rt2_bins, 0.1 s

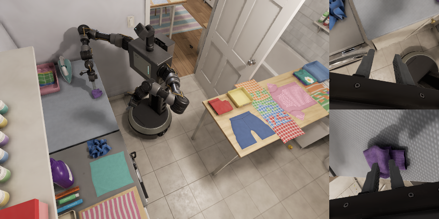R 491 -242 900, 26 45 -86, -42 -74 -52, 20. L 466 219 1070, 35 -35 -87, -80 -59 -9, 38. Base. Camera 924 897 2238, -45 -34 -83, -70 71 9

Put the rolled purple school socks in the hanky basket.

0 127 128 132 128 128 128 209 128 128 128 128 128 128 166 128 128 128
